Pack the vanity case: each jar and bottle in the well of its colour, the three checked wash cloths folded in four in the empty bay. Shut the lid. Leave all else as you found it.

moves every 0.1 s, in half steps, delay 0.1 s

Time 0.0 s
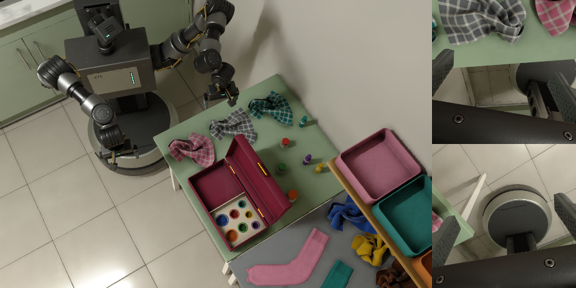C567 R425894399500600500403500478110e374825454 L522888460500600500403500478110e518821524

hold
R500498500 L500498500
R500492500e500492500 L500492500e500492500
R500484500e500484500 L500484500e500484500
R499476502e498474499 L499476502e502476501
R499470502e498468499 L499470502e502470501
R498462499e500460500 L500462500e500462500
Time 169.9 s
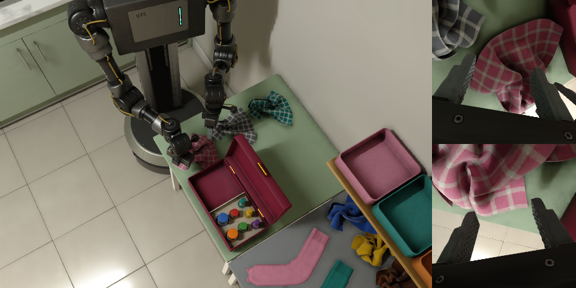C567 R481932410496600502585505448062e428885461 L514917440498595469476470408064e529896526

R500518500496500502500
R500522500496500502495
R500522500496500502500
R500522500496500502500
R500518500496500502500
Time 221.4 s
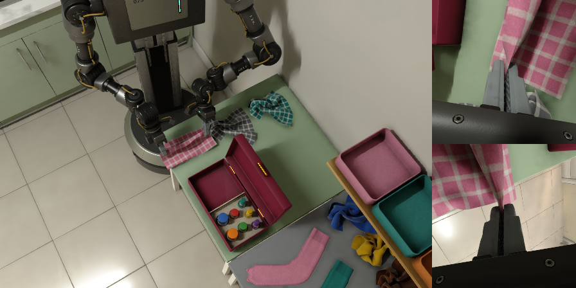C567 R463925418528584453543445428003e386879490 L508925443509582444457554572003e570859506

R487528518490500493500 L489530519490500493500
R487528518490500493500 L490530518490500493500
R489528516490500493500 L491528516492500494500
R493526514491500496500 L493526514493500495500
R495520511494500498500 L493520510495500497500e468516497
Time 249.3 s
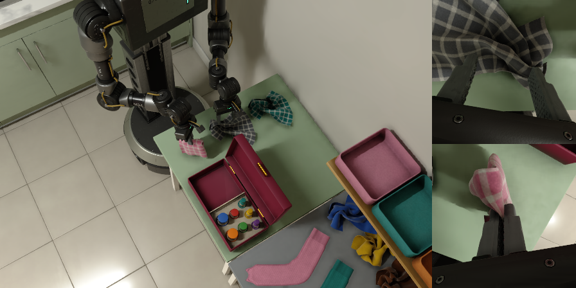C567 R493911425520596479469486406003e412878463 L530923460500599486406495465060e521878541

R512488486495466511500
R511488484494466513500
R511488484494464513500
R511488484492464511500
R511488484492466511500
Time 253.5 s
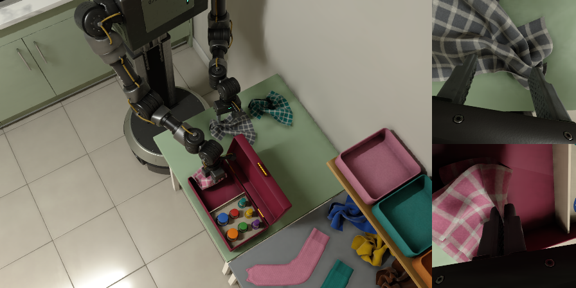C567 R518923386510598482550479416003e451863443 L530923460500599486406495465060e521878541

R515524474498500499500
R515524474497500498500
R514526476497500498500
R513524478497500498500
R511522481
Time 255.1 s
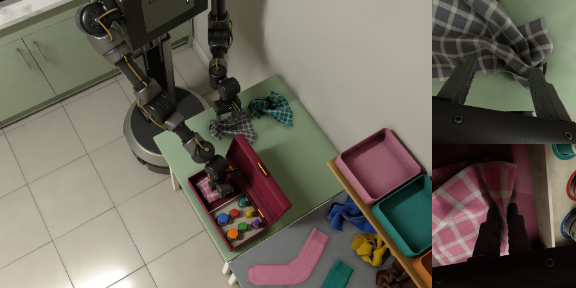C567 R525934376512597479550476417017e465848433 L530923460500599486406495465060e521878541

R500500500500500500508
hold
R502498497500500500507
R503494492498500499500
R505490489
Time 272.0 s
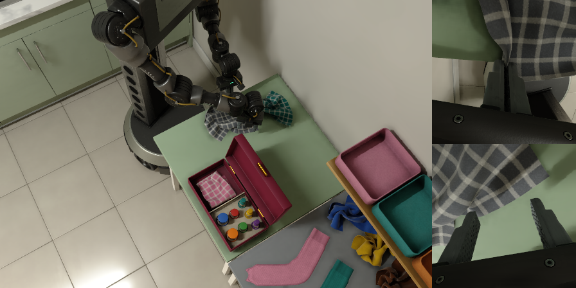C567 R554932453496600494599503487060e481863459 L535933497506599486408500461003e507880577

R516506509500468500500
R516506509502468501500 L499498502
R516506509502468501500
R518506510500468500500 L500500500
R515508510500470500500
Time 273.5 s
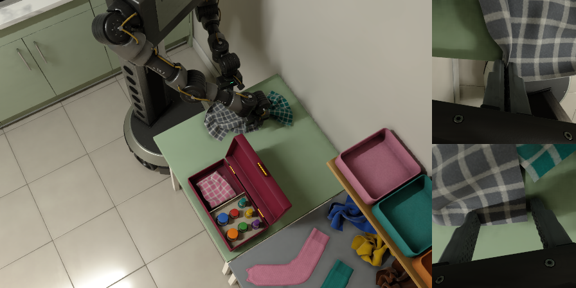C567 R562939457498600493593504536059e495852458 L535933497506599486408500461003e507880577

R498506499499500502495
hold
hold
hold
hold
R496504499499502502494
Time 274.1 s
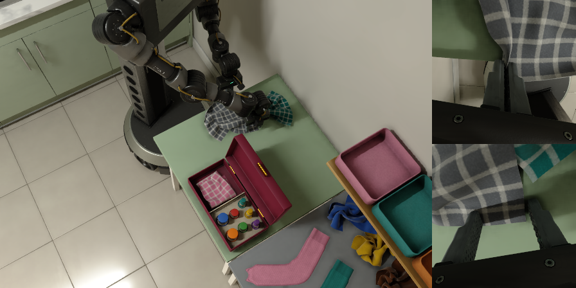C567 R562939457498600493593504537054e495852458 L535933497506599486408500461003e507880577

hold
hold
hold
R495504497501500503493
hold
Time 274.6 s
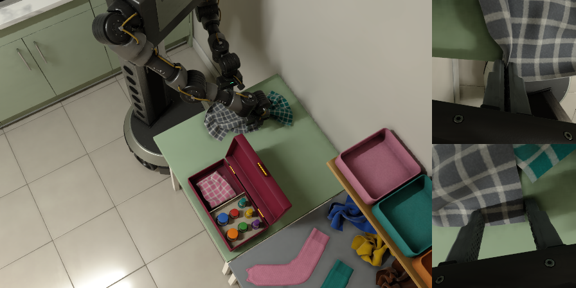C567 R562939457498600493593504536049e494852458 L535933497506599486408500461003e507880577

hold
hold
R495504497499500502494
hold
R495504497499500502497
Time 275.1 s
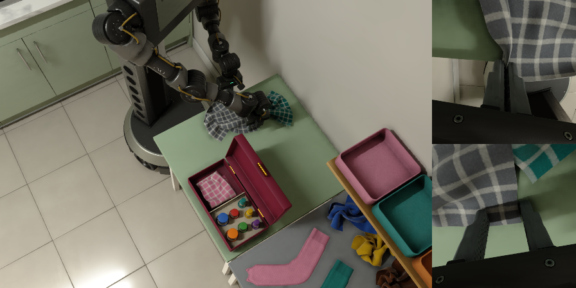C567 R562940457498600494593504536037e495851458 L535933497506599486408500461003e507880577

hold
R495504497499502502496
hold
hold
R495504497499500502493
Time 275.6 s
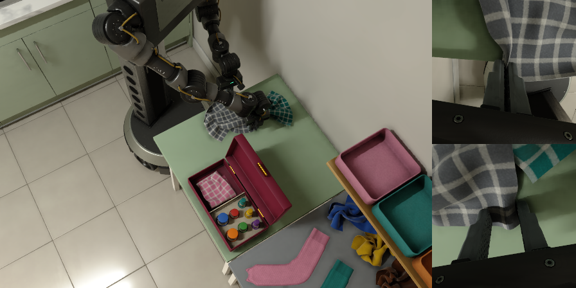C567 R562940457498600494593504536031e495852458 L535933497506599486408500461003e507880577

hold
hold
hold
R497504498499500502494
hold
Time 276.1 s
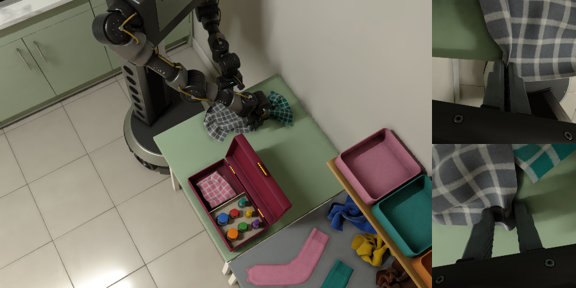C567 R562940457498600494593504536019e495852458 L535933497506599486408500461003e507880577

hold
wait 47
R497504498500500500494
hold
hold
R500504500500502500497
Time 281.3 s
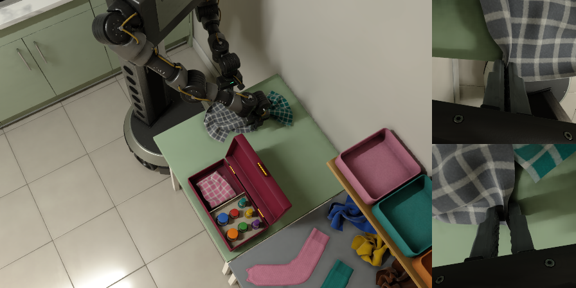C567 R562940457498600493593505537013e495852458 L535933497506599486408500461003e507880577

R500504500500502500494
hold
R498504499500500500508
hold
hold
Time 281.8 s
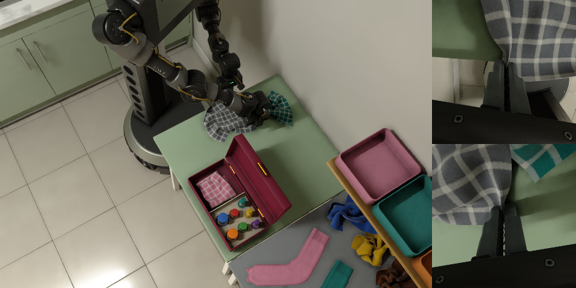C567 R562939457497600493593505536007e495851458 L535933497506599486408500461003e507880577

hold
R498504499500500500496
hold
hold
hold
R498504499500500500495
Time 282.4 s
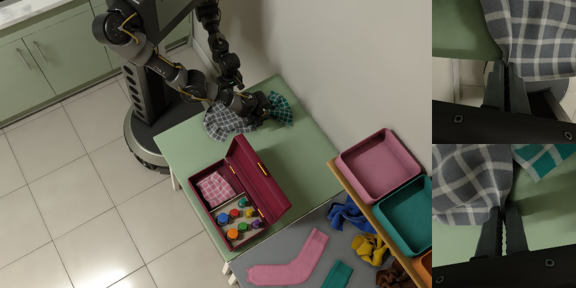C567 R562940457497600494593505536006e495851458 L535933497506599486408500461003e507880577

hold
hold
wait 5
R498500499e501492498 L500496500
R498486499e501480498 L500482500e499482502
R500470500e500466500 L500468500e499466502
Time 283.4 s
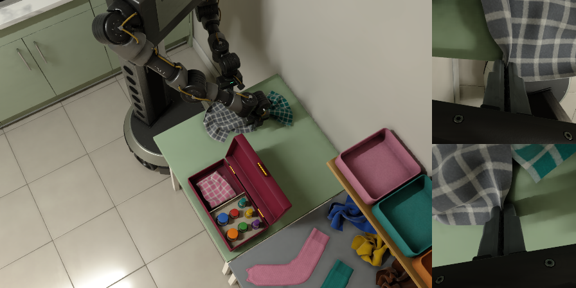C567 R562939457497600494593505536002e495851458 L535932497506599486408500461003e507880577

R500462500e500460500 L500464500e499460502
R499470502e502468501 L497472501e497468501
Re500484500 L499486502e500484500
L500496500
R501500498
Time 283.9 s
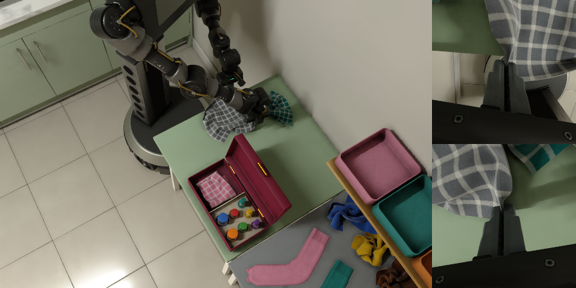C567 R561933457497600493593505536002e495843458 L535926497506599486408500461003e507872578

hold
hold
hold
hold
Re509490494
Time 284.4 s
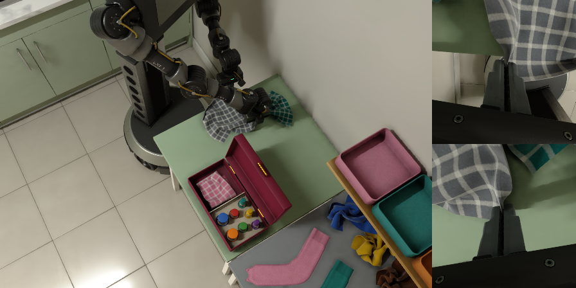C567 R562933457497600494593505536002e495844458 L535926497506599486408500461003e507872577

Re513484492
R497496501501502498500 L500498500498502499500
R493494500502504497500 L501496498
R486488500503506495500 L501490498497504498500
R478480500503508492500 L502484497495508497500
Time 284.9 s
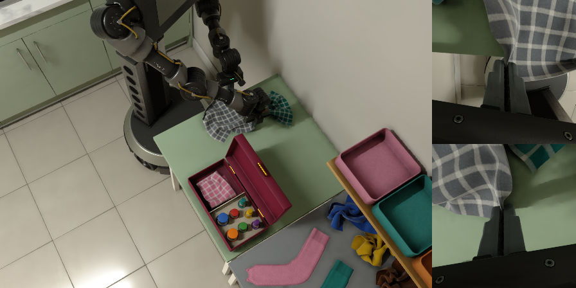C567 R561932457499600494594503535002e495844456 L535925496506599485408500461003e507872578

R472472498505512489500e436550480 L504478498495510494500
R466466496507516486500 L505476496493512493500
R461464493506518485500 L506472495491516492500
R458464490505520486500e420552520 L505470493491520492500
R456462489503522485500 L503470495492522490500
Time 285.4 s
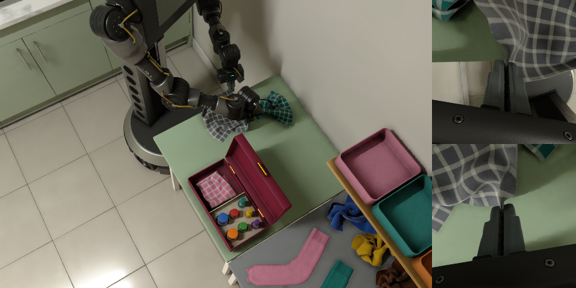C567 R553924456510599498597491522002e478857453 L537919495510597478404503472003e508873581

R456464489502524487500 L503470495494522488500
R458466488502524487500 L503470495495524487500
R459466486502524487500 L505470493494526488500
R457464485499524487500 L505470493494528488500
R454464485499524487500 L502470494494528488500
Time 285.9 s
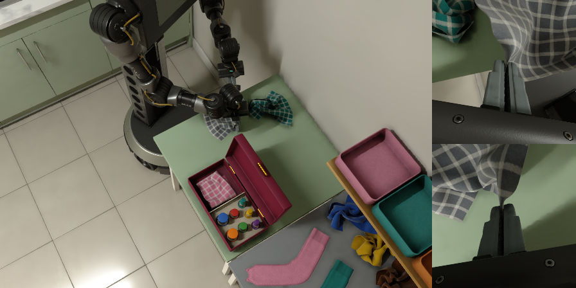C567 R542914453522598496598478502002e460866461 L538911494514594470401512493003e511872584

R453464487500526486500 L503470495495528487500
R455466488502526487500 L503470495495528487500
R458466490501524488500 L503468495497528486500
R459466493501524488500 L505470493499528484500
R457466495500524486500 L505468493500528483500
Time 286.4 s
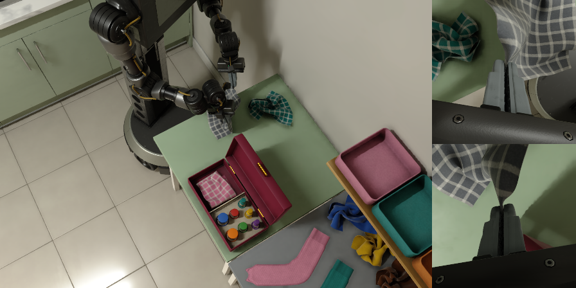C567 R530905449532594491592467481002e446871471 L538903492517591462405524517003e509872586

R455466495500524486500 L505470493501528481500
R455466495500524486500 L503468492500528483500
R455466495500526486500 L504468491498528482500e534496504
R456468496500524486500 L502468490498526482500e535496505
R457468499500524486500 L506468492499526480500e535496502
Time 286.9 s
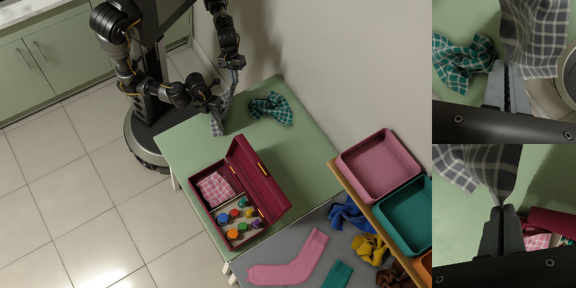C567 R519896448541590483581456461003e432872475 L539895490521588457417540539003e516871587

R458468508502524487500 L503470492500526483500e511498495
R458468512502524487500 L503470492501526484500e510500492
R456468518504526488500 L503468492503524482500e518498488
R459468520504526488500 L503470492505522482500e522498486
R461470524504526488500 L506470492505522482500
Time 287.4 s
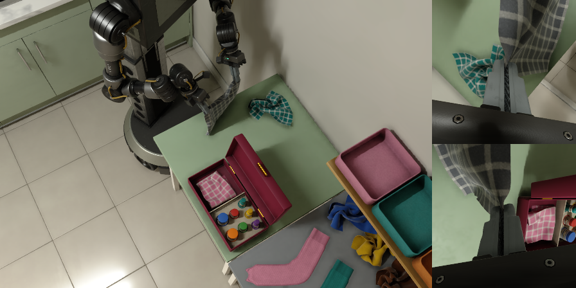C567 R507887451547585474564448444003e418872469 L540887488525584453435551556003e522871586

R465470526504526488500 L503474492505522482500
R467474523502522490500 L502476494504518483500
R472478519501518491500 L503480495502516487500
R481486514500512493500 L501486496500510493500
R487492508501508496500 L499490497502506494500
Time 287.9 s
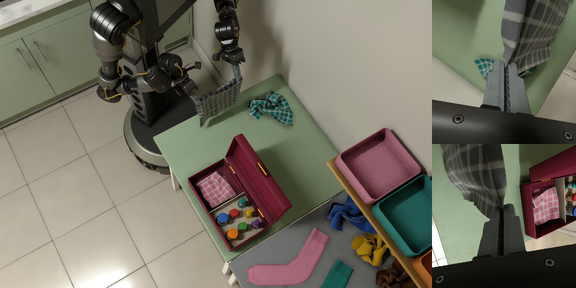C567 R499881457549580467547443433003e412871468 L541881487528582451453557568003e527870583

R495496504 L501494498501504496500
R499498502
hold
hold
hold
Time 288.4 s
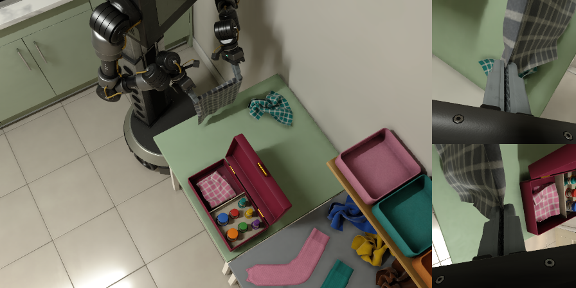C567 R498880458549580466545443431003e412871469 L541880486529582450456558569003e529870582

hold
hold
hold
hold
hold
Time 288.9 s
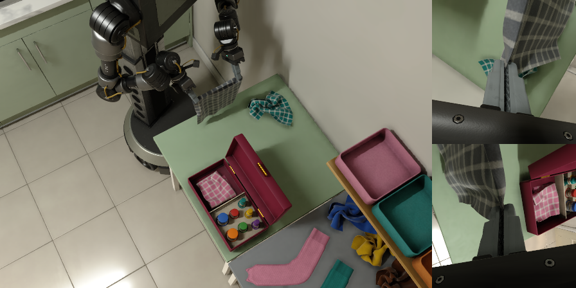C567 R498880458549580466545443431003e412871469 L541880486529582450456558569003e529870582

hold
hold
hold
hold
hold
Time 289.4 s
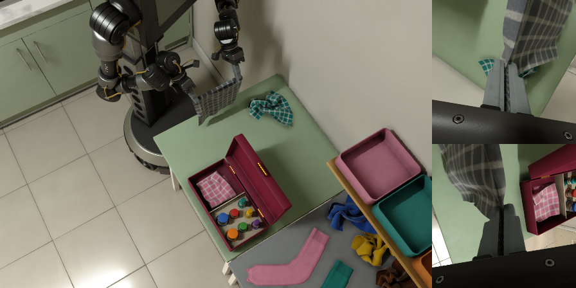C567 R498880458549580466545443431003e412871469 L541880486529582450456558569003e529870582

hold
hold
hold
hold
hold
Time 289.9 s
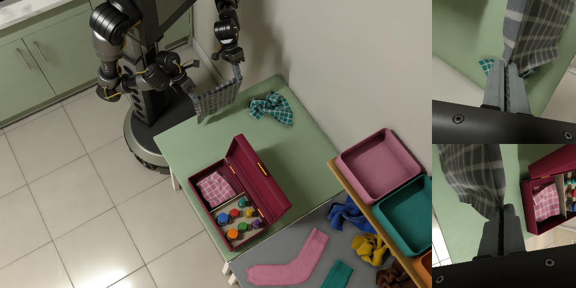C567 R498880458549580466545443431003e412871469 L541880486529582450456558569003e529870582

hold
hold
hold
hold
hold
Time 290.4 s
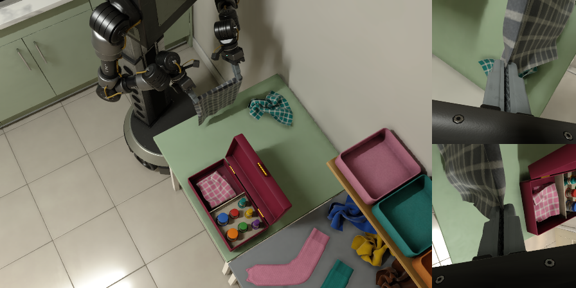C567 R498880458549580466545443431003e412871469 L541880486529582450456558569003e529870582

hold
hold
hold
hold
hold
R499504502500502500500 L500504500
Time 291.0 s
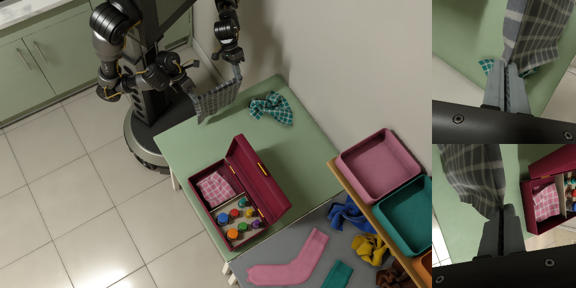C567 R498880458549580466545443431003e412871469 L541880486529582450456558569003e529870582

R499510502 L500508500
R500516500500504500500 L504516498503502499500
R502520497502504501500 L505522493
R504526491503504502500 L506526487503502499500
R509530484502504504500e508498467 L513528482504504501500
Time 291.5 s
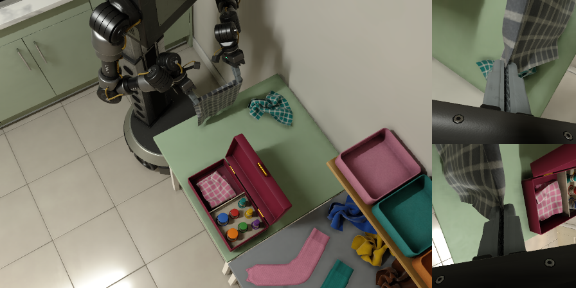C567 R498883458548580465543443430003e412871467 L542884485529582451456557570003e530869583

R514532476504504505500e510498451 L515532474506504502500
R518530471504502505500e511498456 L516532470505500503500
R517530468504502505500e512498469 L521528466504500501500
R519530469504502505500 L520530468505500503500
R519532469504502505500 L522530469505500503500
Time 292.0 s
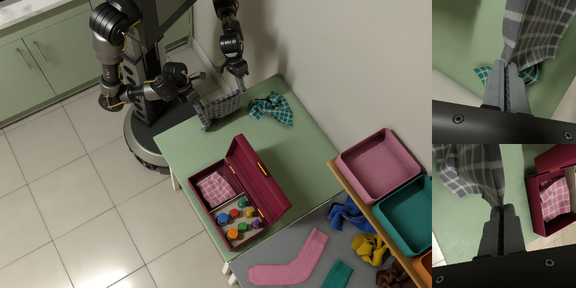C567 R502891451544583466544447427003e415871458 L546892478527585455457553573003e527870577

R518532471503502507500 L519530469
R519532469503502507500 L518532467503500502500
R519532469501502506500 L520532468504500501500
R519534469501502506500e524488444 L519534469505500503500
R519534469503502507500e521484439 L521532470503500502500
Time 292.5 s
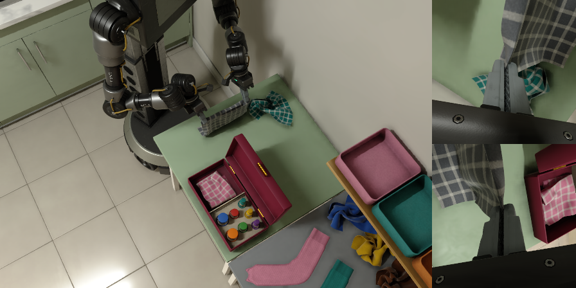C567 R507900443539586466545450426003e420870450 L551900470525587458455549575003e528870568

R519536469503504507500e523482443 L517534468503500502500
R518534471503502507500e528482446 L519532469503500502500
R518534471503502507500e530480446 L518534471505500503500
R518534471503502507500e531478448 L518534471505500503500
R518534471503502507500e531476448 L518534471505500503500
